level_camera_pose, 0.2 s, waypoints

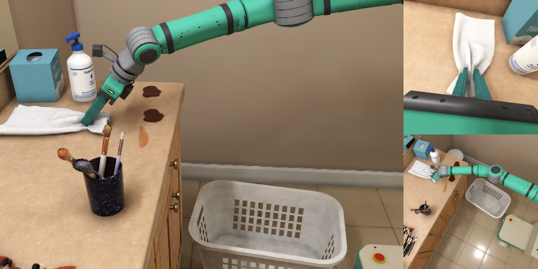R -309 615 1044, -62 79 5, 9 0 100, 19. Camera 1457, 0 54 84, 100 0 0
R423654511438579505509500600019

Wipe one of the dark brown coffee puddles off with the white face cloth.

R423655511439579506509500600010
